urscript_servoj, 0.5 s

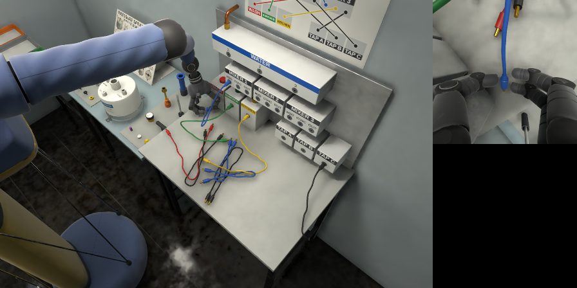R joints 81 4 -128 63 -65 -1 13, 854 -82 819, 4 -28 -96, -77 61 -21, 21, tips 0 -22 158, 15 21 160, -15 21 160. Torso joints 924. Base. Camera 255 -969 1961, 35 49 -80, 76 -64 -6
servoj([1.4215, 0.0734, -2.2345, 1.0921, -1.1358, -0.0121, 0.2245])
rq_move(220)
set_thumb([0.000, -0.022, 0.158])
set_index([0.015, 0.021, 0.160])
set_middle([-0.015, 0.021, 0.160])
set_torso([0.924])
set_base([0.000, 0.000, 0.0000])

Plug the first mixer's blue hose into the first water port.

servoj([1.3932, 0.0800, -2.1939, 1.0596, -1.1573, -0.0360, 0.1833])
rq_move(216)
set_thumb([0.000, -0.023, 0.159])
set_index([0.015, 0.022, 0.161])
set_middle([-0.015, 0.022, 0.161])
set_torso([0.926])
set_base([0.000, 0.000, 0.0002])
